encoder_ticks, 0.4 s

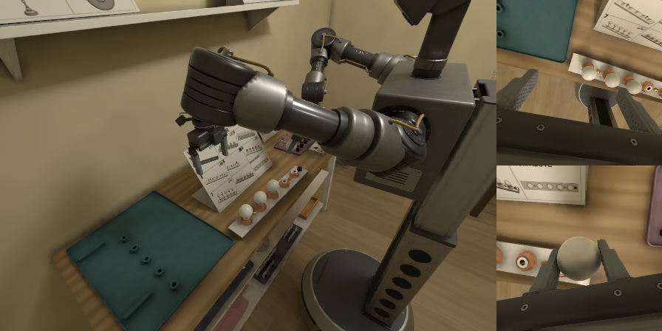R joints 109 10 -126 127 -55 -26 6, 467 -99 146, 38 10 -92, 25 -97 0, 51. L joints 126 42 -120 99 -82 25 142, 521 361 323, 0 0 -100, 0 -100 0, 110. Torso joints 767. Base. Camera 65 755 722, 50 -63 -59, -81 -58 -7
3286,2156,614,3492,1419,1750,2121,51,3487,2527,684,3175,1114,2336,3660,110,767,0,0,2048

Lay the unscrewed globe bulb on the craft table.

3196,2292,618,3496,1378,1499,2062,47,3488,2527,684,3174,1113,2337,3658,110,766,0,0,2048
